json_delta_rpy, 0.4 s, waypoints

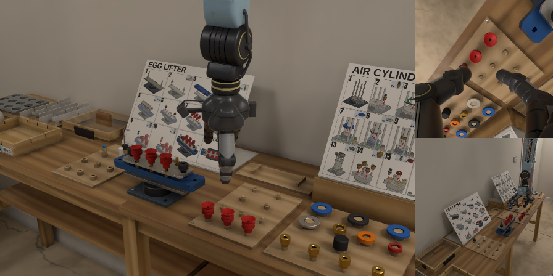R 552 -238 938, 4 3 -100, 82 57 5, 38, tips 0 -32 175, 30 124 157, 0 30 178, -30 124 157. Base. Camera -279 -722 1381, 79 50 -36, 53 -85 -1

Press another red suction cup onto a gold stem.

{"arm": {"position": {"x": -8.9, "y": -58.9, "z": -24.1}, "rotation": {"roll": 0.0, "pitch": -0.1, "yaw": -3.2}, "thumb": {"thumb_x": 0.0, "thumb_y": -0.2, "thumb_z": 0.0}, "index": {"index_x": 0.0, "index_y": -0.2, "index_z": 0.4}, "middle": {"middle_x": 0.0, "middle_y": -0.6, "middle_z": -0.1}, "ring": {"ring_x": 0.0, "ring_y": 0.3, "ring_z": -0.3}}}
